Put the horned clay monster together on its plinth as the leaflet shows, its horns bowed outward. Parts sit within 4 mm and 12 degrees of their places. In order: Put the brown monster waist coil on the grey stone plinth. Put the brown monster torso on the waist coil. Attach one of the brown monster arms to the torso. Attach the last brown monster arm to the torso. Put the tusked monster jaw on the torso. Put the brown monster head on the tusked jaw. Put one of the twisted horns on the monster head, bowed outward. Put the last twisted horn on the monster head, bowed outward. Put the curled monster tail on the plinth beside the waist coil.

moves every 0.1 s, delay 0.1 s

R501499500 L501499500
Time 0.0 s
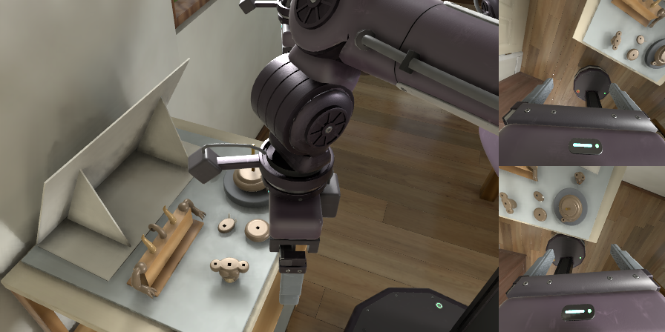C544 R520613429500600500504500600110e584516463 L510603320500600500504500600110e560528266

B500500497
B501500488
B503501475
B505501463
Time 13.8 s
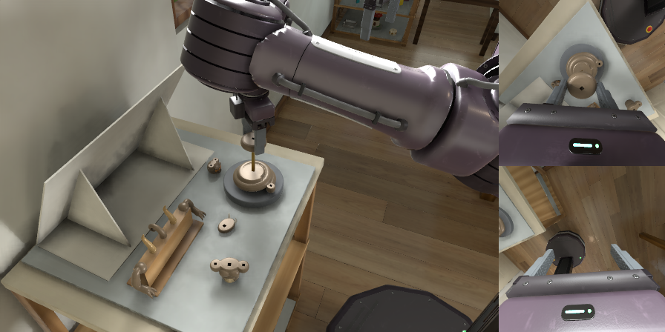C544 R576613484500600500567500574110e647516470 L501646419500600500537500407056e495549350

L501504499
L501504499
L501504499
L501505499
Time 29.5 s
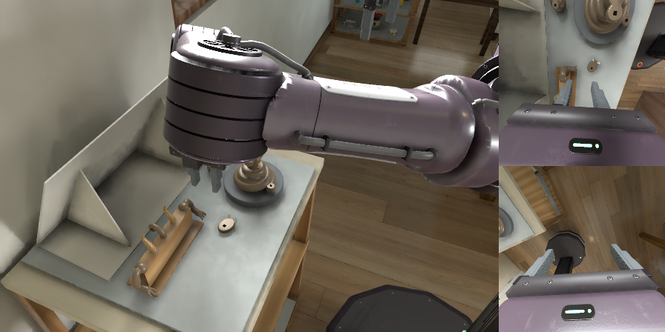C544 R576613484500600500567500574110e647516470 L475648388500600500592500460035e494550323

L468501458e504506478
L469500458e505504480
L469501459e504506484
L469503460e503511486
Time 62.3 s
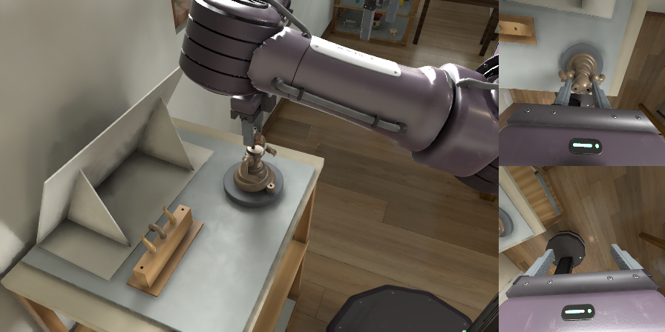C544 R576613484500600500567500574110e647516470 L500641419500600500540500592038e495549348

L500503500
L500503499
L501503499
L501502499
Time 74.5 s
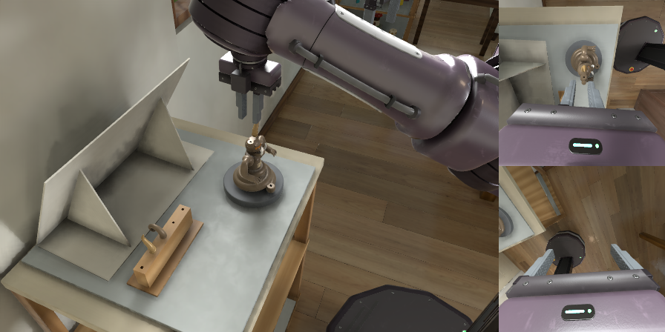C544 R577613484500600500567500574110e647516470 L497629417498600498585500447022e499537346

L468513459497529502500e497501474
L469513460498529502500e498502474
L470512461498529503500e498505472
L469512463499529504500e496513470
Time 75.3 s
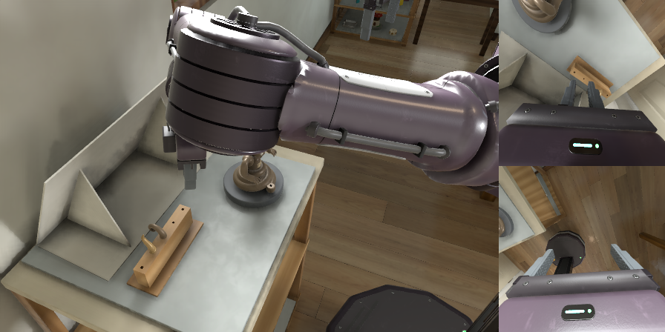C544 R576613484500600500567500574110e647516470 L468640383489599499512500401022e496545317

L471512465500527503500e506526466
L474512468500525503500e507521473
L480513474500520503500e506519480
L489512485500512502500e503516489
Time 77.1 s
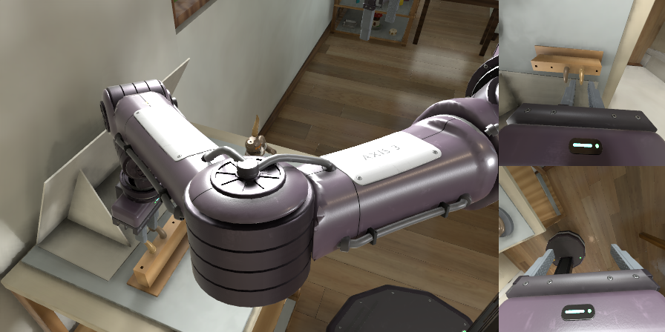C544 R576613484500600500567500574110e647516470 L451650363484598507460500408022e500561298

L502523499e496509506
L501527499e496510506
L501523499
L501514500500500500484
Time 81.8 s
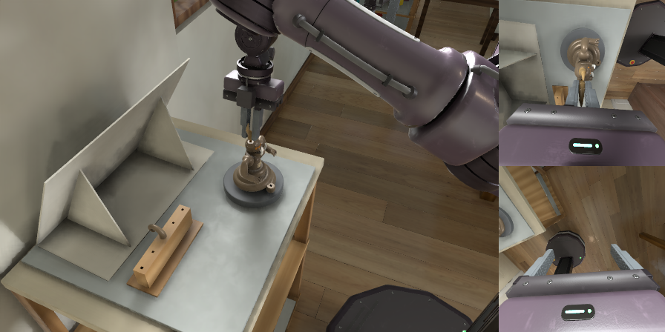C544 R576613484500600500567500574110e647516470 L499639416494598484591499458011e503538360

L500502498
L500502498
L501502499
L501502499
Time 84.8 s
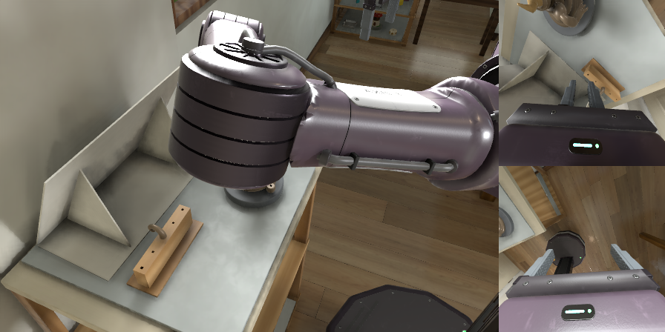C544 R576613484500600500567500574110e647516470 L473638390474595518513522403022e498547308

L476517471508533502500e521546453
L475518469508534501500e519533467
L476518467508535501500e512518482
L480515472508532500500e502507497
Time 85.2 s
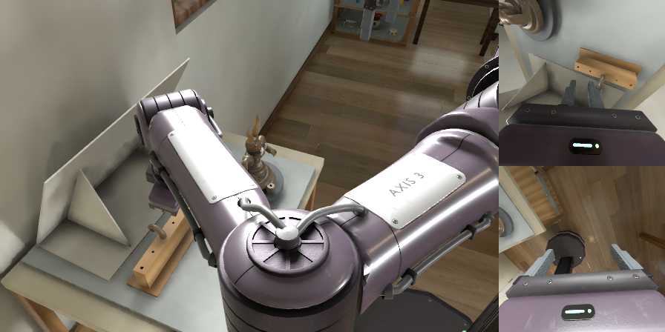C544 R576613484500600500567500574110e647516470 L462646377487591539464533413022e507566286

L485513479506526499500e493500509
L492512489504517500500
L497509496502509500500
L500504499501504500500
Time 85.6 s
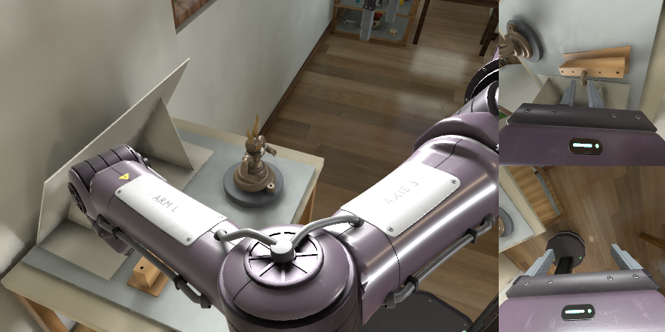C544 R576613484500600500567500574110e647517470 L455652367505587550434541436022e507568286

hold
hold
hold
hold
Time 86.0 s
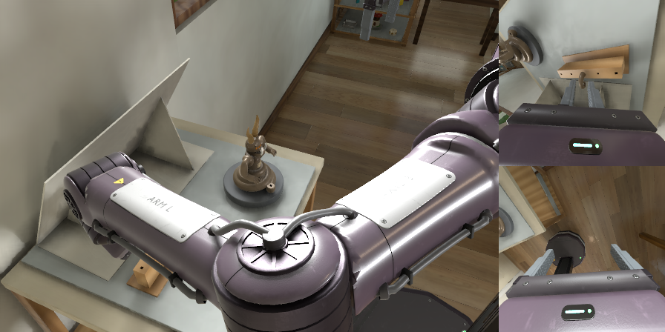C544 R576613484500600500567500574110e647517470 L454654367507586550432541439022e506567288

hold
L502499501
L503499502
hold
hold
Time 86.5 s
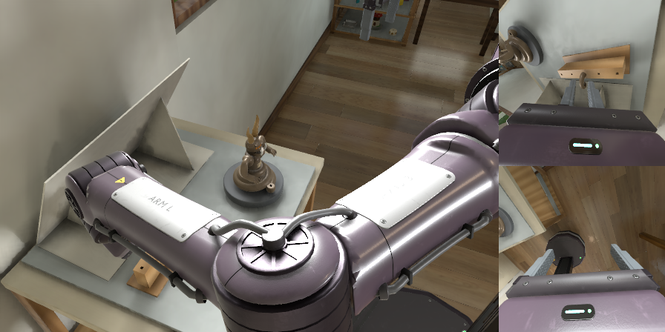C544 R576613484500600500567500574110e647517470 L455654367507586550432541439022e506567288

hold
L501506504
L502513508
L502514509e492505509
L502512508500500501477e495506508
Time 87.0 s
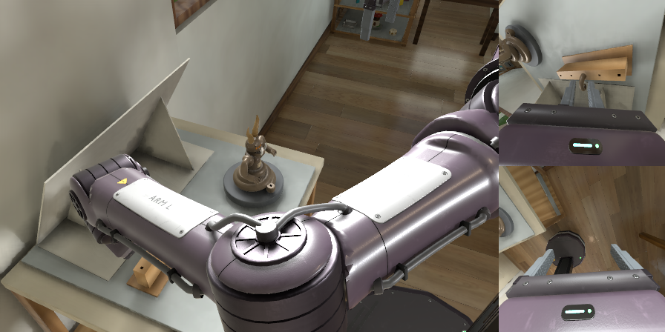C544 R576613484500600500567500574110e647517470 L455657369507586550432541439022e505567289

L503507504e497503504
hold
hold
hold
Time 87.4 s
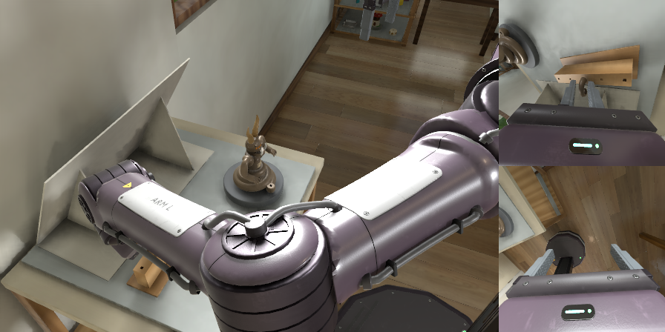C544 R576613484500600500567500574110e647517469 L455661371507586550432541439022e504569291

hold
L501499501
hold
L501498500
L501493500
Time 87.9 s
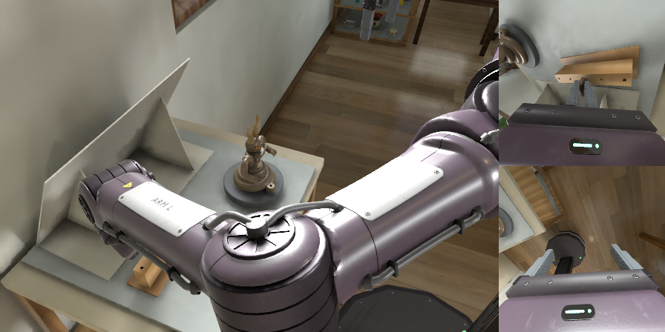C544 R576613484500600500567500574110e647517469 L455661371507586550432541439009e504569291

L502488501500499500500
L507486504500495500500
L515488508500489500500
L525492514500482501500
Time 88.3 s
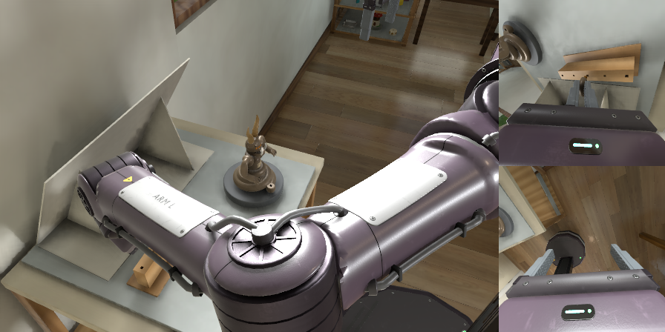C544 R576613484500600500567500574110e647517469 L456657372505586551434541437009e505569289

L534494520500475501500
L539496522500471501500
L540497523500470501500
L541498522500469501500
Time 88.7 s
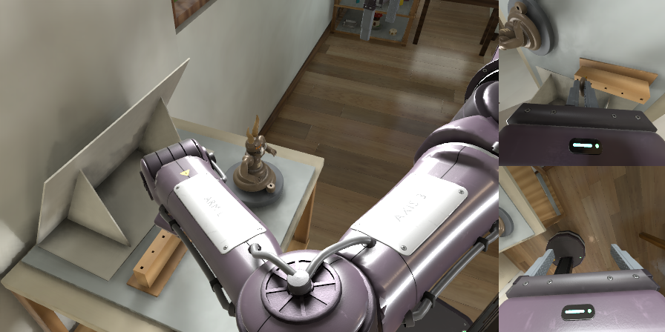C544 R576613484500600500567500574110e647517469 L469654380486586549460540418009e511571282

L541498521500469501500
L536498518500472501500
L531498515499476501500
L529499513499478500500
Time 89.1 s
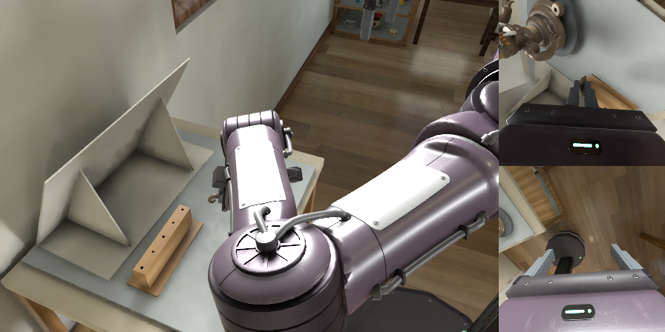C544 R576613484500600500567500574110e647517469 L487654389465586537500540408009e503569291

L528499513499478500500
L528498513499479501500e477491586
L528498514499479501500e488488592
L526499516499479500500e502478594
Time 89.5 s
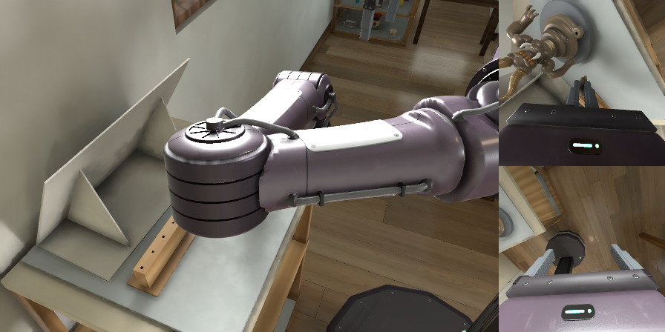C544 R576613484500600500567500574110e647517469 L499653395455586524529539413009e492566322

L525502516499480500500e516470590
L520504517499481501500e525473578
L514508521499484501500e526482561
L509512521500489500500e523493544
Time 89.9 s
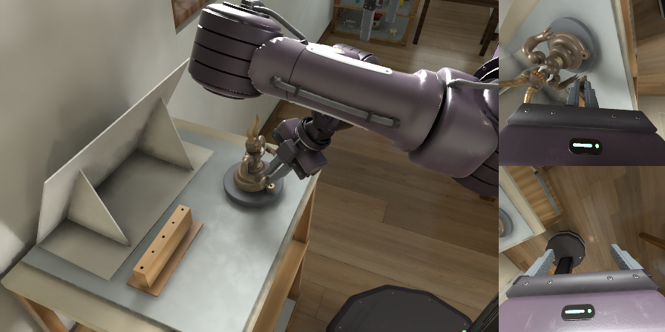C544 R576613484500600500567500574110e647517469 L510654403449585508553539424009e497555360

L503512515e514498524
L498509507e507499510
hold
L500500499
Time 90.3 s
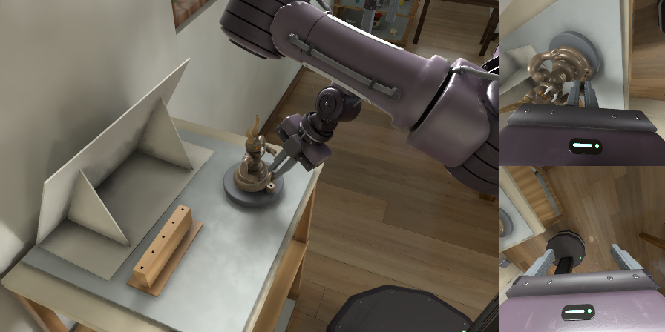C544 R576613484500600500567500574110e647517470 L512659410448585503560539430009e505553373

L501499499500499500500
hold
hold
L500499499
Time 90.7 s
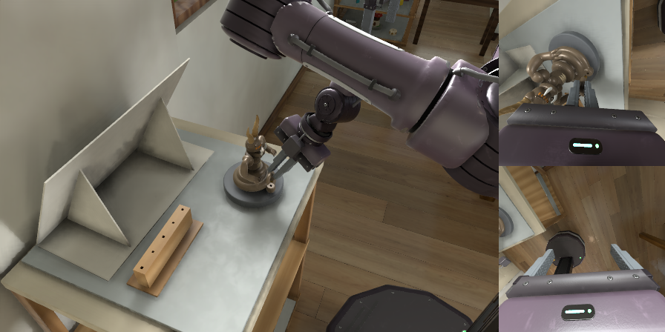C544 R576613484500600500567500574110e647517469 L512659410448585502560539430009e505553373

hold
L499499497
hold
hold
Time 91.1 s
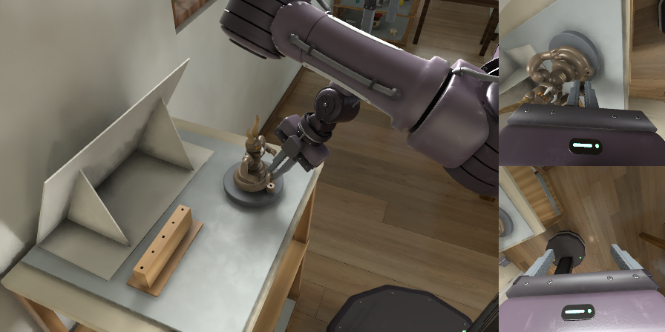C544 R576613484500600500567500574110e647517469 L511659410448585502560539430009e505553373

hold
L500501499
L500502499e503498504
L500503499500501500500e505493505
L500503500e505495505
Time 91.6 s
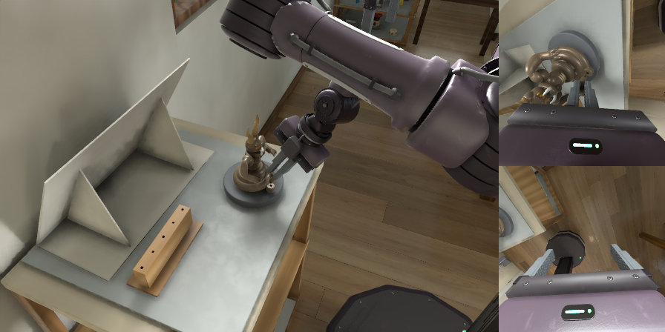C544 R576613484500600500567500574110e647517469 L511660410448585502560539430009e505552373

L501503499e503500504
L500503498e502502503
L500503498
L500502499
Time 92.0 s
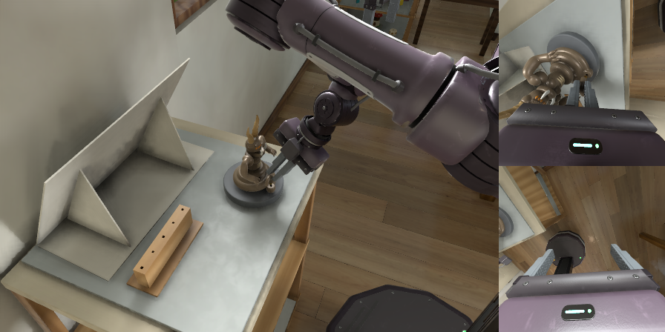C544 R576613484500600500567500574110e647517470 L511662410448585503560539430009e507551375

L500502499
L501503498
L501502498
L500502498
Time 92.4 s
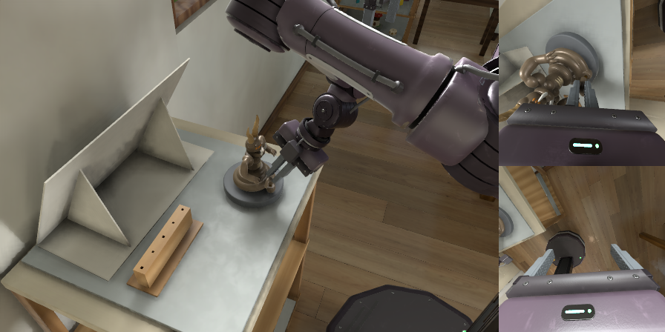C544 R576613484500600500567500574110e647517469 L511663410448585503560539430009e507552375

L500503499
L500503498
L500502498
L500502498
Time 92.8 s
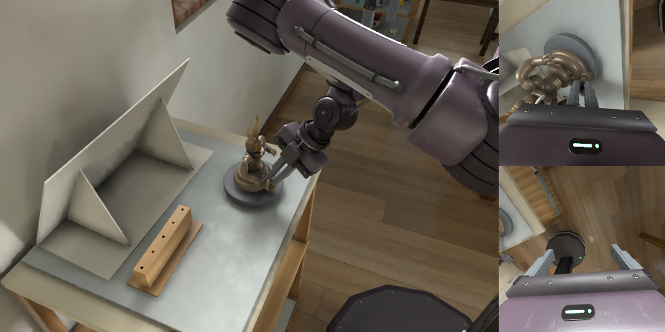C544 R576613484500600500567500574110e647517469 L511664410448585503560539430009e507553376

L500502499
hold
hold
L500499498500500500514
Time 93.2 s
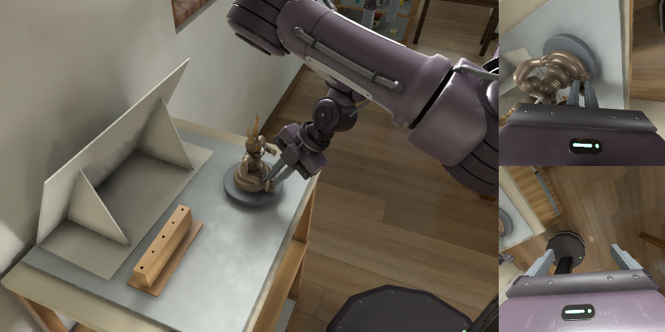C544 R576613484500600500567500574110e647517469 L511665410448585503560539430009e507553376

L500499498500500500511
hold
hold
hold
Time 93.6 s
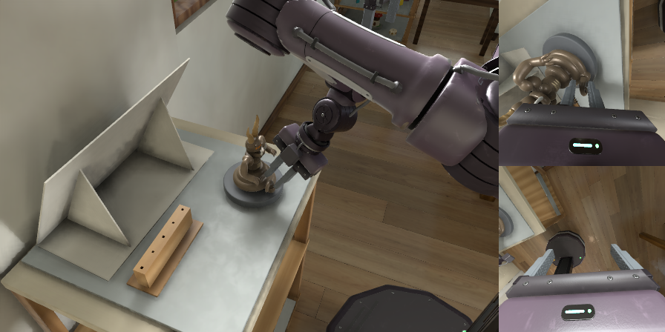C544 R576613484500600500567500574110e647517469 L511665409448585503560538430022e507553376

L503495499
L507488499
L510481493501499498500
L512476485501498493500
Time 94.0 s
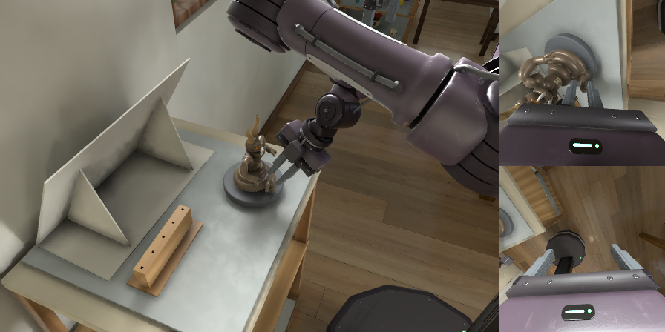C544 R576613484500600500567500574110e647517469 L513661409449586503560538430020e507552376

L509478477500497488500
L505484472500497485540
L502488470500497483500
L502489470500497483500e485494436
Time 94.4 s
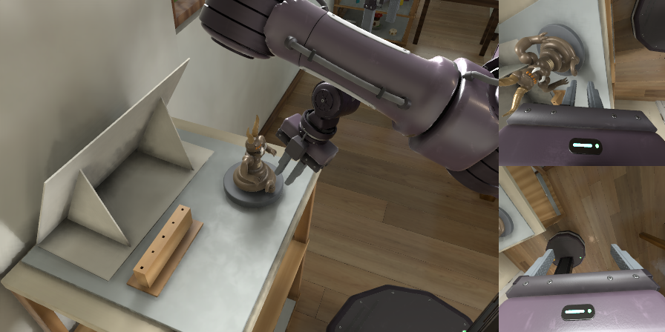C544 R576613484500600500567500574110e647517469 L516653399465594501569526433020e500545359

L503488470500498483500
L503487471500498483500
L503488475500499484500
L502491480500500488500
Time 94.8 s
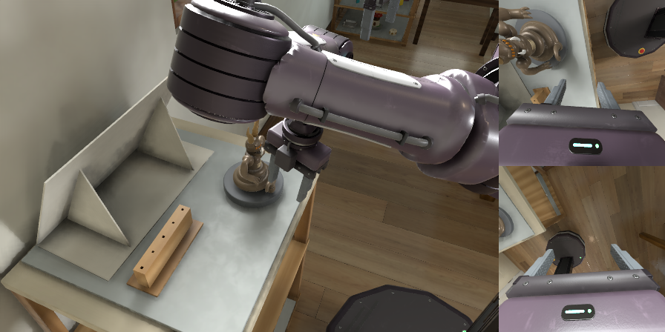C544 R576613484500600500567500574110e647517470 L517648386491600500576507435060e495544330

L501494487500500493500
hold
hold
hold
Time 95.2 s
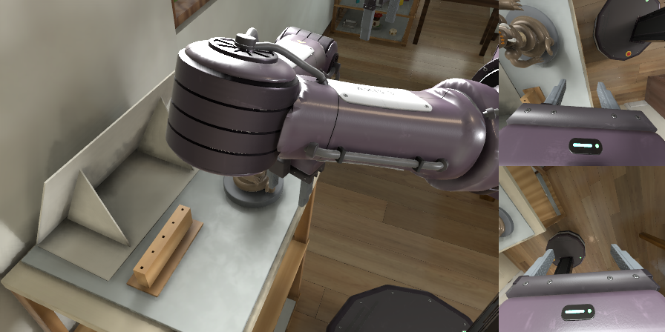C544 R576613484500600500567500574110e647517470 L517646382500600501576501435060e496547317

hold
hold
L502500499
hold
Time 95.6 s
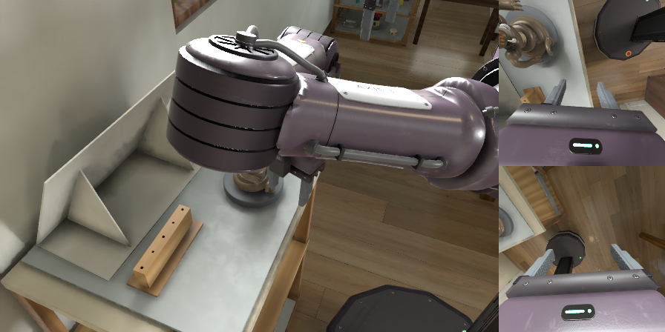C544 R576613484500600500567500574110e647517470 L517646382500600500576500435060e496547317

hold
hold
hold
hold
